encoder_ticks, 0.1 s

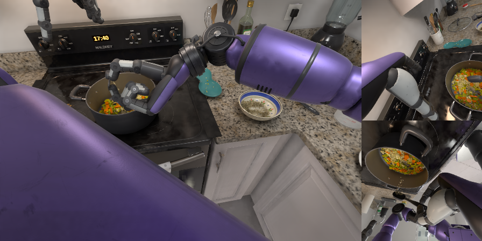R joints 89 -11 -86 81 -42 53 -40, 364 485 229, -54 83 15, -37 -7 -93, 0, tips 30 62 196, 31 99 198, 11 79 109, -17 75 98, -39 73 89. L joints 10 70 52 118 83 -115 13, 461 750 313, 0 0 -100, -100 0 0, 168, tips 26 19 216, 37 -182 218, 7 -183 219, -22 -184 213, -49 -181 180. Torso joints 430. Camera 119 46 547, 56 40 -73, 57 -82 -1
3063,1927,1064,2969,1571,2651,1589,0,30,62,196,31,99,198,11,79,109,-17,75,98,-39,73,89,2162,2850,2639,3386,2995,745,2195,168,26,19,216,37,-182,218,7,-183,219,-22,-184,213,-49,-181,180,430

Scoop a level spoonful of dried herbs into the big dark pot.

3007,1939,1076,2980,1609,2615,1601,0,30,69,193,32,92,195,11,79,109,-18,76,99,-38,73,89,2162,2850,2640,3387,2995,744,2195,168,26,18,216,37,-182,218,7,-183,219,-22,-184,213,-49,-181,180,430
